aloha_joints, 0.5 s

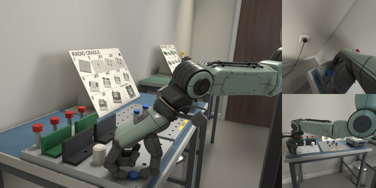R joints 2 -7 99 -13 -57 22, 535 -36 840, 0 0 -100, 94 -35 0, 13, tips 22 33 129, 24 78 130, 8 52 90, -13 48 80. Torso joints 789. Base. Camera 737 384 1157, -44 -87 -24, -90 44 5
[0.036, -0.115, 1.719, -0.226, -0.995, 0.386, 0.11, 0.022, 0.033, 0.129, 0.024, 0.078, 0.130, 0.008, 0.052, 0.090, -0.013, 0.048, 0.080, 0.789, 0.000, 0.000, 0.000]

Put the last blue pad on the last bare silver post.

[0.038, -0.115, 1.720, -0.221, -0.994, 0.376, 0.06, 0.022, 0.036, 0.127, 0.024, 0.073, 0.128, 0.008, 0.051, 0.086, -0.013, 0.048, 0.076, 0.789, 0.000, 0.000, 0.000]
